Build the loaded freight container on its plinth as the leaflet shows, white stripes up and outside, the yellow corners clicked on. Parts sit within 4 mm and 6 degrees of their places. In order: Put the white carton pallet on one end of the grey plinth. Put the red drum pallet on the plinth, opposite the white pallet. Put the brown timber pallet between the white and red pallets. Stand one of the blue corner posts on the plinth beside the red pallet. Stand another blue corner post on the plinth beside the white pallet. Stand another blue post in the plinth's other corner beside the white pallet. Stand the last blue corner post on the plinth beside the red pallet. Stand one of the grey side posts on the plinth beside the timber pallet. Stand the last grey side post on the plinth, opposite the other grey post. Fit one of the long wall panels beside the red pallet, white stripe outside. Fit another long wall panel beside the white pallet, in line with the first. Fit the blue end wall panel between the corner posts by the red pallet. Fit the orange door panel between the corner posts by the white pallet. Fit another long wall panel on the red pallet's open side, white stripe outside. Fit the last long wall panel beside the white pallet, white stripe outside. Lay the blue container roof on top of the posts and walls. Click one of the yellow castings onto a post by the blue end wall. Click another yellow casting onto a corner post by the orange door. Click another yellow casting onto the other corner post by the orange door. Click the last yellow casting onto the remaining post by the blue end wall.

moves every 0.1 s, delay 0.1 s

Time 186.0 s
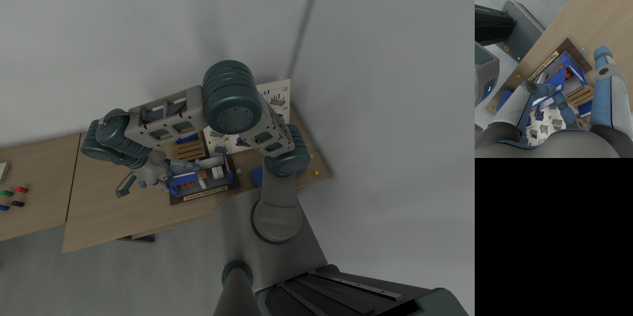C562 R441646310518598509473497596000t500492656i601500655m500509656r399500655e497559312 E483562

R499502499
R499503499
R500503500
R502503501
R502503500
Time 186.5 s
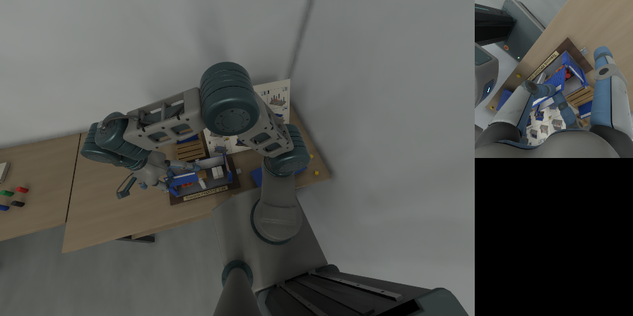C562 R441647310519598509473496596000t500492656i601500655m500509656r399500655e496560311 E483562

R501503500
R500504500
R499504502500500499500
R499504502500500498500
R499504500
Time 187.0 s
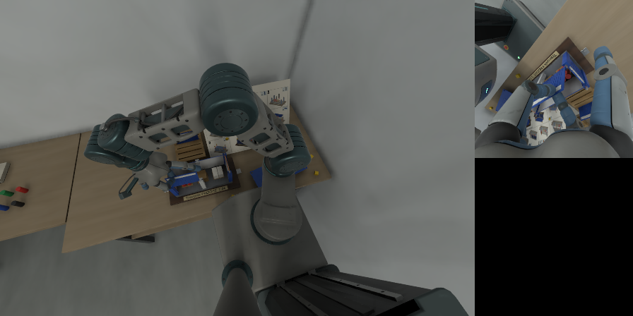C562 R441649311520598509473496596000t500492656i601500655m500509656r399500655e495560311 E483562

R499504498501500499500
R499504497501500499500
R499504497501500498500
R499504499
R499504501
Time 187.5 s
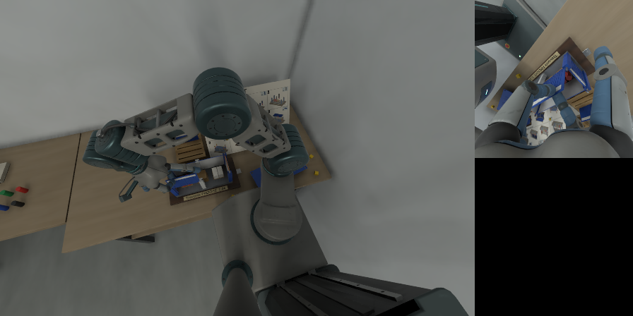C562 R441652310523597511472496596000t500492656i601500655m500509656r399500655e492562310 E483562

hold
hold
hold
R499507500499500499500t500518488i499500500m500470477r501500500
R499516500t500514492m500475483
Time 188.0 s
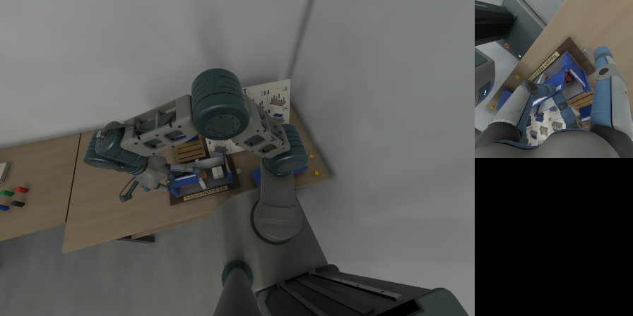C562 R440653310523597511472496596000t500492656i601500655m500509656r399500655e492562311 E483562

R499523500t500512493i498500501m500479486r502500501
R500525500t500510494i497500501m500482488r503500501
R501525500t500509495m500484490
R500523500t500508496m500485491
R500518500t500507497m500486492
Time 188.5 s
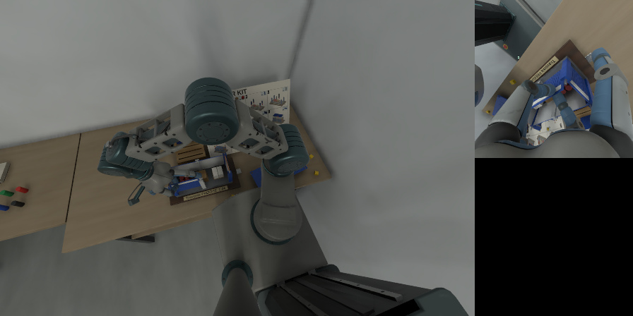C562 R440666310524597510472497596000t500491656i597500656m500509656r403500656e486567310 E483562

R500513500m500487492e498508499
R500506500m500488493
R501502500t500507496
Rm500488493
R500500500
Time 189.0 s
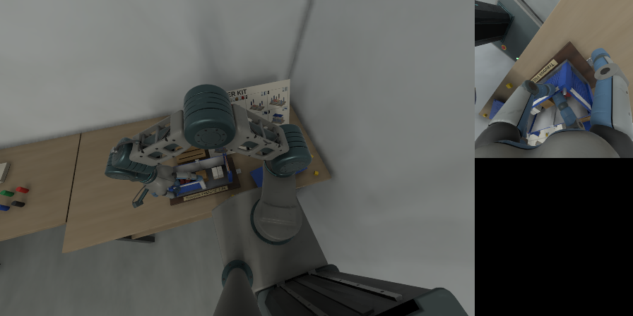C562 R440670310524597510472497596000t500491657i597500656m500509656r403500656e486570310 E483562

Rt500504498m500491495
Rt500502499m500497498
Rt500499500m500501500
Rt500497500m500503500
Rt500497500
hold
Rt500498500i506500497m500501500r494500497
Ri514500492m500502500r486500492
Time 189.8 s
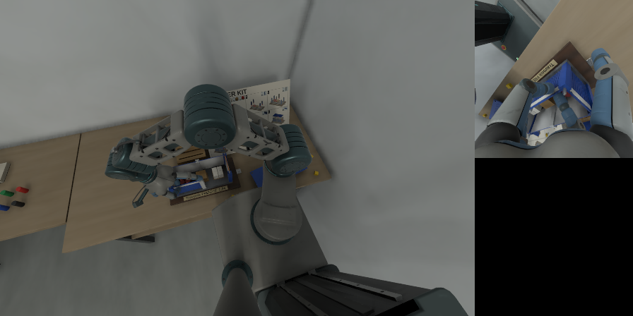C562 R440670310524597510472497596005t500488657i597500656m500512657r403500656e486570310 E483562

R500498500t500498501i515500492m500502501r485500492
R497490500i518500488r482500488
R495481501i515500489r485500489
R495482510499500502500i511500491r489500491
R496489522498500503500
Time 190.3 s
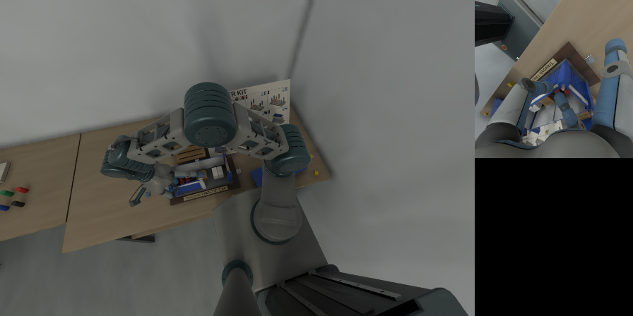C562 R439665311523597510472497596010t500485658i619500642m500515658r381500642e487568311 E483562

R494495538497500505500i503500497r497500497
R490498549496500508500
R487498555497500511500i501500499
R484496557498500512500
R483497558498500513500e509506527
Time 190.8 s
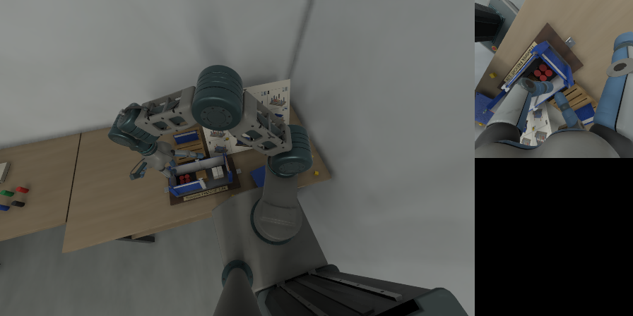C562 R434663331512599504472499596010t500485658i623500638m500515658r377500638e491567321 E483562

R483498558497499513500e509510530
R485497558493500513500
R486495556490500512500
R488495551489500509500
R491496544490500507500
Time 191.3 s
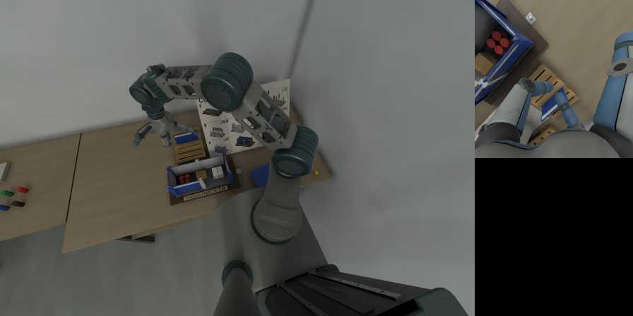C562 R425661361490599495472502596010t500485658i624500638m500515658r376500638e494572339 E483562

R498501531493500504500
R504506518
R504505507499500501500
hold
hold
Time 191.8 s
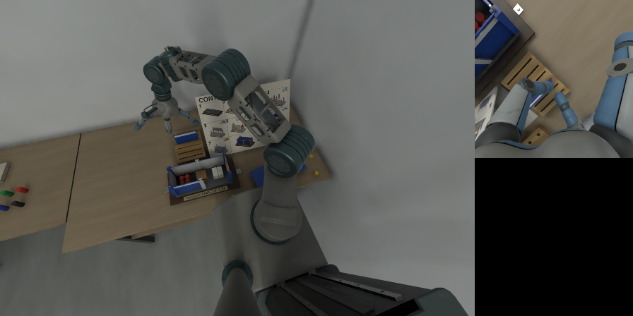C562 R424661375483597484471511595010t500485658i624500638m500515658r376500638e493577352 E483562

hold
hold
hold
R506509501
R512517503499500500500
R515520504
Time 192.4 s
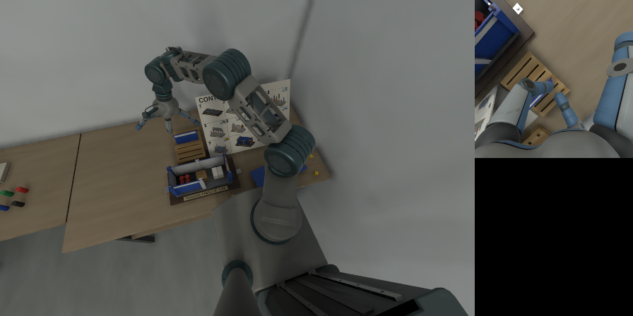C562 R425663376483597484472511595010t500485658i624500638m500515658r376500638e494577352 E483562

R513518504
R512517503e508509502
R512516503e507508502
R512514503
R510513502
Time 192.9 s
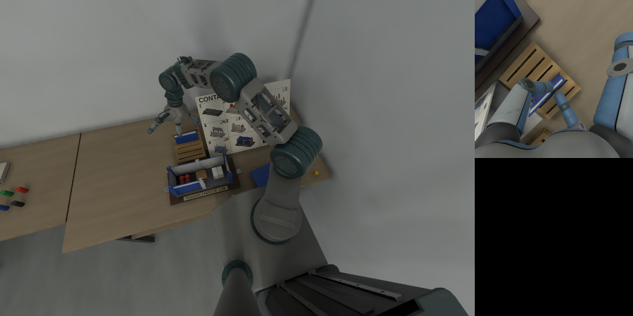C562 R432672378483597483471511595010t500485658i624500638m500515658r376500638e497581353 E483562

R506508502
hold
hold
hold
Rt500506500m500495500
hold
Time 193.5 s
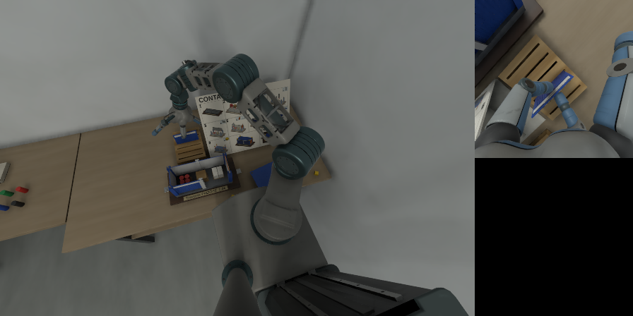C562 R435676378483597483471511595010t500485658i624500638m500515658r376500638e499582354 E483562

Rt500506500m500495500
Rt500505500m500494500
Rt500505497i500500501m500493496
Rt500509494i497500503m500486491r502500502
Rt500512491i493500506m500481487r505500504
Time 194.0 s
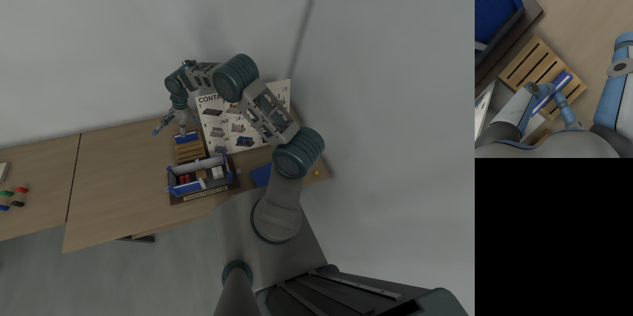C562 R434676378483597483472511595000t500491659i624500638m500510659r376500638e499582354 E483562

Rr507500505
Rt500512493i493500505r507500505
R500493500t500518489i493500505m500474482r506500504
R499481499t500523485i493500505m500467475r504500503
R495478498i493500505m500466474r504500503
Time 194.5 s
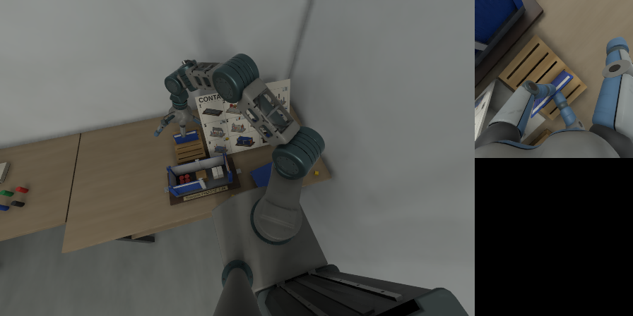C562 R435675378483597483471511595000t500492657i615500645m500509657r384500644e499581353 E483562

R488486496501500500500i493500505r504500503
R482494489503500500500i493500504r504500503
R480497480504500500500i493500504r504500503
R484491470505500500500i492500504r504500503
R491481463506500500500i493500504r505500503
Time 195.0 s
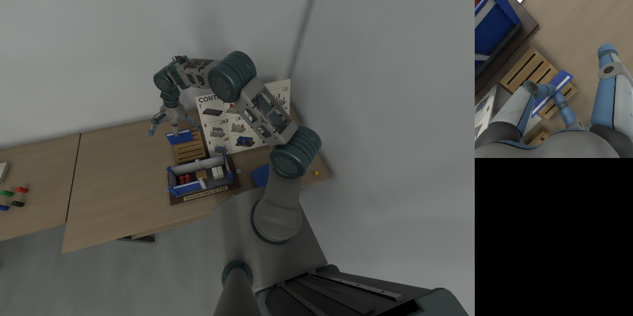C562 R428668374483598487472508596000t500493656i605500652m500509657r390500648e496578349 E483562

R505473460i494500503m500466473r505500503e516479470
R522469460r505500503
R536470463498500499500
R545471465495500499500r504500503
R549473465493500499500r504500503
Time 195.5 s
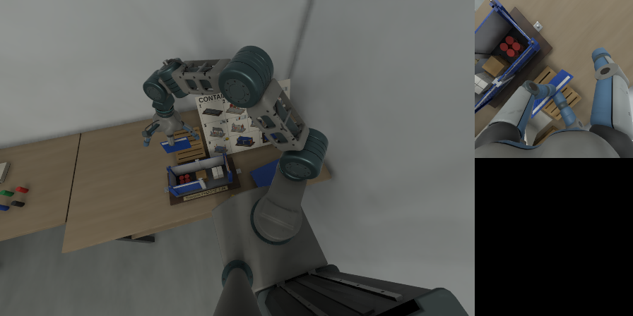C562 R433655353483598492472503596000t500493656i597500656m500509657r397500652e507565334 E483562

R552475464493500498500r505500503
R552478461
R550482458499501497500
R547486458502501497500
R542491461504500497500
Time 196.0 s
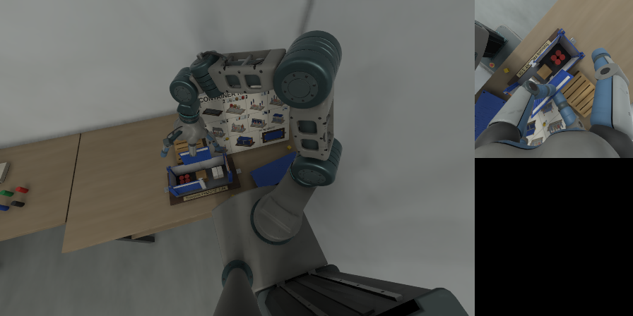C562 R460643333484598486473510596000t500493656i597500656m500509657r402500656e532552320 E483562

R532499470504500498500
R519509482502500498500
R508512493
hold
R501501499
